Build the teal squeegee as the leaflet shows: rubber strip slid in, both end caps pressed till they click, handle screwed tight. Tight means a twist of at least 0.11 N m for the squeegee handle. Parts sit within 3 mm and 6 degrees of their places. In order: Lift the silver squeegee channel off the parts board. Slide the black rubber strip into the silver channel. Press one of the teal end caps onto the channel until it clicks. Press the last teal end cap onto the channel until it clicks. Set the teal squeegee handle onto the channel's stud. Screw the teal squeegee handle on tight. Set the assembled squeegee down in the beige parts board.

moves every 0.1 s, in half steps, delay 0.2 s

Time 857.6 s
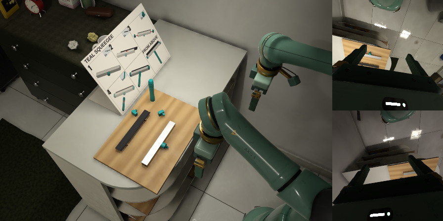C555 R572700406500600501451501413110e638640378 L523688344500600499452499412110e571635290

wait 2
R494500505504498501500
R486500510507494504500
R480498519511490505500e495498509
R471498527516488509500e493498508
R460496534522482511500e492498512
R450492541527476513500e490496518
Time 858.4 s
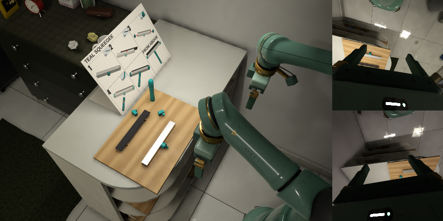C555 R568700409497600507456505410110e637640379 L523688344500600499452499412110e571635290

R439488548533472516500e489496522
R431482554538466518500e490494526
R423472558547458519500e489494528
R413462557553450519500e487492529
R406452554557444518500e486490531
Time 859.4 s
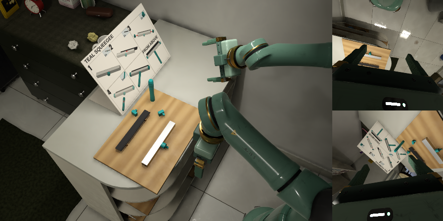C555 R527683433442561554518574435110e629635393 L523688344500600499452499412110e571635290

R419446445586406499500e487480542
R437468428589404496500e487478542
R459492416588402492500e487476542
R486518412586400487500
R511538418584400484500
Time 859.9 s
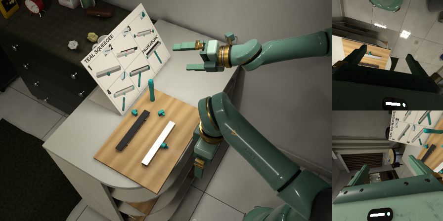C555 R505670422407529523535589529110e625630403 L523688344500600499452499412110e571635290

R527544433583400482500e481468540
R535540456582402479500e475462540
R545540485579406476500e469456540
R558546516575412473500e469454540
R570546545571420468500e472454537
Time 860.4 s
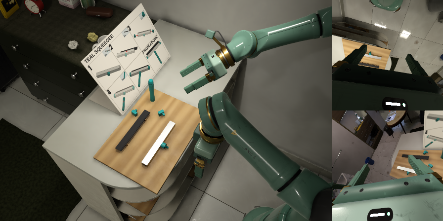C555 R510680405422552466479529593110e619621416 L523688344500600499452499412110e571635290

R579540570566432464500e475456532
R580528586558442461500e478456529
R579518598552450460500e480458525
R574506600546460460500e481464521
R568494599541468462500e486466519
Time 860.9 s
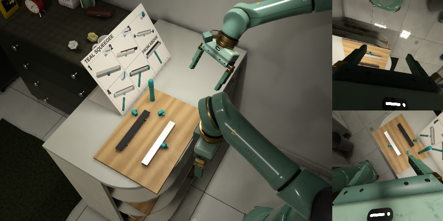C555 R527689420461587469433496574110e614612423 L523688344500600499452499412110e571635290

R561488588533474466500e489470515
R552484577528480471500e490474512
R541484563522486477500e491480510
R531486547516490482500e494484506
R520490529512494489500e495490503
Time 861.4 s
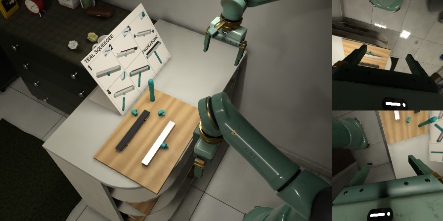C555 R543688443494600493416498554110e611604428 L523688344500600499452499412110e571635290

R508494513506498494500e497496501
R503496503e498498499
hold
hold
hold
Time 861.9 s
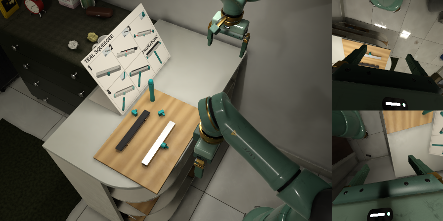C555 R547686448501600500414501551110e610602429 L523688344500600499452499412110e571635290

hold
L501498498
hold
hold
Re503504503 Le501506503
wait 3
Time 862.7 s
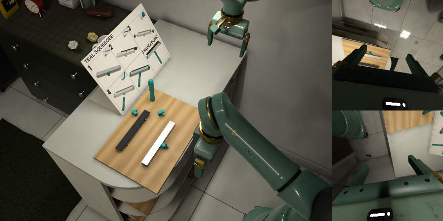C555 R547686448501600500414501551110e611602429 L523688344500600499452499412110e572636290

hold
R500482494500500500460 L499484504500510500460e488498498
R500460492500500500460 L497462510500524500460e477494499
R500428487500500500460 L493428517500544500460e477488514
R499398483500500500470 L490398524500562500480e479482533
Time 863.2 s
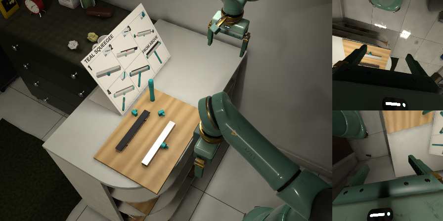C555 R547685448501600500414501551105e611602430 L523687345500600499449499414095e571636290

R498372480 L492380531500578500500e472474544
R500366479498500499500 L492378533500584500500e454468540
R501390484 L491400529500568500500e407462496
R502424488 L493430517500546500500e383456466
R499444489 L494448505499536497500e396450464
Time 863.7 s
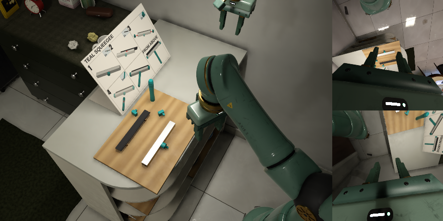C555 R546658443500600500414500551044e618589440 L522661351499600500410499455050e563631297

R500446487 L496448505499534497500e418448481
R503446490 L497446510499534497500e430446491
R505426491 L496428513501548498500e422428495
R505394485 L492402519501570498500e412400500
R502384482 L490396518501576498500e422392507
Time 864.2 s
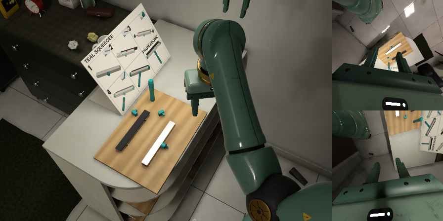C555 R546641441501600500414501551044e619581443 L520645355498600499400498491050e539618291

R499404483 L491414516501566498500e446408511
R500430487 L495440511501548498500e468434509
R500454492 L498466506500528500500e482462505
R501474496 L501484503500512500500
hold
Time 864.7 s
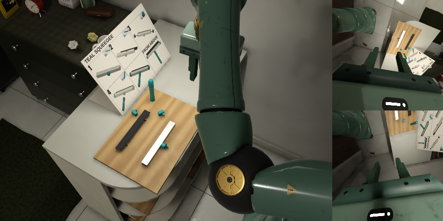C555 R547617437501600500414501551044e619569445 L518624359499600500411499546050e523595292

R501496498 L500498500
hold
hold
hold
hold
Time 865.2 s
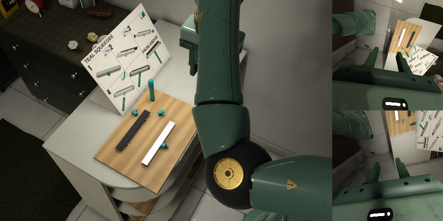C555 R547613437501600500414501551044e618567445 L518622360499600500414499551050e521593292

R503500499 L503498499
hold
R503498499
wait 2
R500500500
R498504499 L500502500e495494496
R499510497 L498508499e490490493
R499516497e500506500 L497514497e486494491
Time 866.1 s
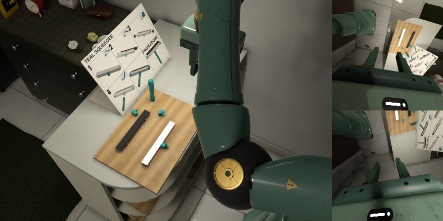C555 R547613437501600500414501551044e618567445 L518622360499600500414499551050e521593292

R498522499e502510501 L497522497e488500490
R500528500e502520501 L501528498e490508493
R502534501e502528501 L502534501e489514495
R502542501e502536501 L502542501e489522495
R500546500e502540501 L500546500e492528493
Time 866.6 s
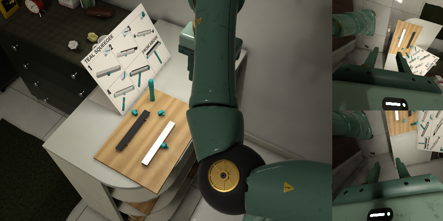C555 R546619436501600500414501551044e618570445 L518626359499600500414499551050e519593290

R501552498e502542501 L501552498e494532494
R501554498e502544501 L501554498e495536494
R501546498e502542501 L501546498e495534496
R502544501e502542501 L501544498e495534496
R502546501e502542501 L500546500e496534499
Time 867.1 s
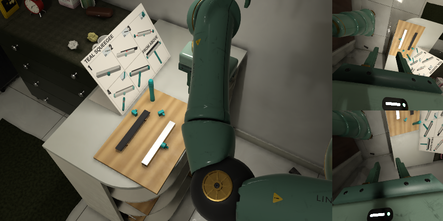C555 R546632436501600500414501551044e619581445 L518640359499600500414499551050e517600289

R500542500e502540501 L500542500e496532499
R501540498e500538500 L500540500e496532499
R501538498e500538500 L501540498e496534499
R501542498e501540503 L503542499e496534499
R500540500e501540503 L503540499e496534499
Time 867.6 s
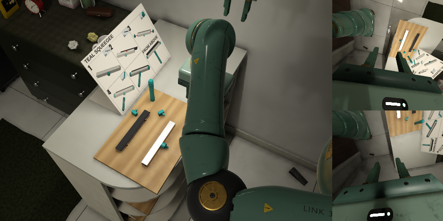C555 R546645436501600500414501551044e619594445 L518653359499600500414499551050e515611288

R502544501e501542503 L502542501e496536499
R500546500e501542503 L500546500e496538499
R501544498e499542502 L500544500e496538499
R501540498e499540502 L501540498e496534499
R501540498e501540503 L501540498e496534499
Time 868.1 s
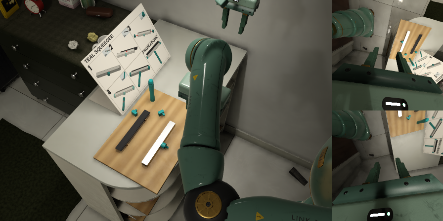C555 R546656437501600500414501551044e619604446 L518664359499600500414499551050e514621288

R500540500e499538502 L501540498e496534499
R500536500e499536502 L500538500e496532501
R500536500e501536503 L500536500e496532501
R503540499e501538503 L501538498e496534501
R503540499e501538503 L503540499e496534501
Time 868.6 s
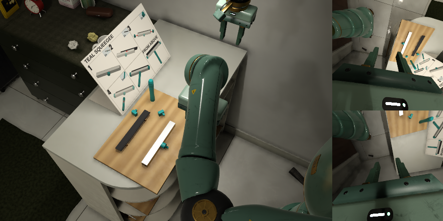C555 R546666437501600500414501551044e618613446 L518674359499600500414499551050e514628287

R501536498e499536504 L502538501e496532501
R500536500e499536504 L500536500e496532501
R500538500e499536504 L500536500e494532500
R500542500e501542504 L501542498e494536500
R500540500e501542504 L501540498e494536500
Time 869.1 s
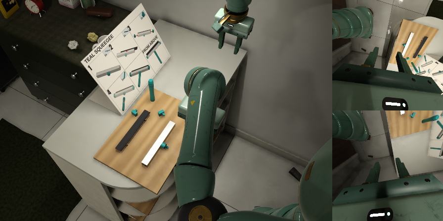C555 R546677436501600500414501551044e618624447 L518685359499600500414499551050e512638287

R502538501e501538504 L500538500e494534500
R503538499e501538504 L502540501e493534502
R501542498e499542504 L502542501e493536502
R501542498e498542506 L501542498e493536502
R500540500e498540506 L501538498e492534500
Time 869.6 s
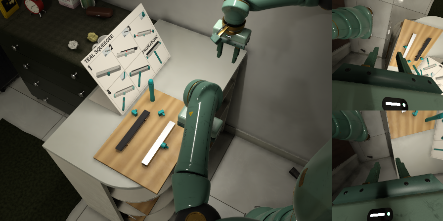C555 R546687437501600500414501551044e618633448 L518695360499600500414499551050e511646287

R500540500e498540506 L501540498e491536501
R501540498e498542506 L500542500e491536501
R501542498e500542506 L500544500e491536501
R502542501e500542506 L500540500e491534501
R502540501e500540506 L501538498e491532501
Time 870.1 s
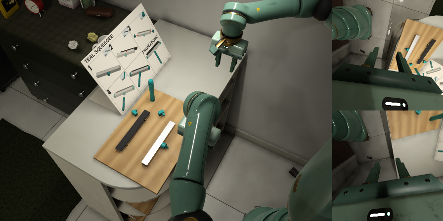C555 R546698436501600500414501551044e618644449 L518706359499600500414499551050e508655287

R501536498e498536506 L503538499e491530501
R501536498e498536506 L502536501e491528503
R500534500e498536508 L500532500e489528503
R502528501e500534508 L501528498e489524503
R503518499e500524506 L501520498e491516501
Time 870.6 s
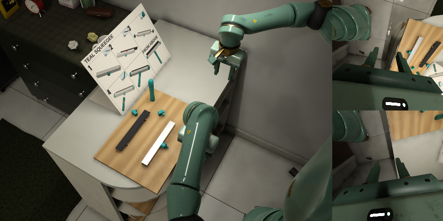C555 R546710436501600500414501551044e618656452 L518717360499600500414499551050e505665288

R503512499e501514504 L503512499e496504501
hold
hold
hold
hold
